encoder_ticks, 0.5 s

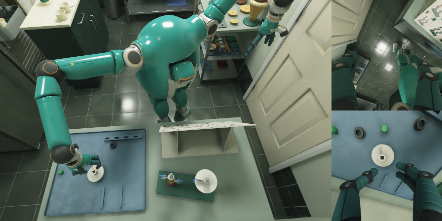R joints 62 116 -84 92 114 -65 -100, 278 -640 128, 0 0 -100, 8 100 0, 40, tips 0 -29 145, 12 28 147, -12 28 147. L joints 9 132 20 115 -43 88 -56, 300 321 360, 0 0 -100, 0 -100 0, 126, tips 0 75 145, 12 -74 147, -12 -74 147. Torso joints 484. Base. Camera 636 -428 939, -44 26 -86, 56 83 -3
2758,3373,1098,3091,3343,1306,905,40,0,-29,145,12,28,147,-12,28,147,2153,3554,2280,3358,1553,3046,1415,126,0,75,145,12,-74,147,-12,-74,147,484,0,0,2048

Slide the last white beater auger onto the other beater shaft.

2707,3331,1042,3052,3373,1403,876,40,0,-29,145,12,28,147,-12,29,147,2153,3554,2280,3358,1553,3046,1415,126,0,75,145,12,-74,147,-12,-74,147,484,0,0,2048
